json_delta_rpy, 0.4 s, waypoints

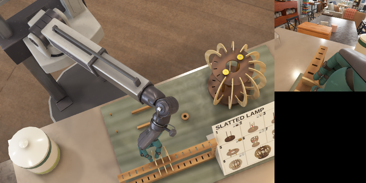R 806 42 1170, 48 -14 -86, -27 -96 0, 9, tips 15 36 122, 24 60 122, 6 60 123, -8 32 78, -18 32 71. Base. Camera 1195 -48 2714, -39 12 -91, 57 81 -14

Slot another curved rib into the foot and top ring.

{"arm": {"position": {"x": 2.5, "y": 0.2, "z": -5.1}, "thumb": {"thumb_x": 0.0, "thumb_y": -0.4, "thumb_z": -0.5}, "middle": {"middle_x": 0.0, "middle_y": -0.1, "middle_z": -0.8}, "ring": {"ring_x": -0.3, "ring_y": 0.1, "ring_z": -0.1}, "little": {"little_x": 0.3, "little_y": 0.2, "little_z": 0.5}}, "base": {"forward": 0.0, "left": -0.1, "turn_left": 0.0}}
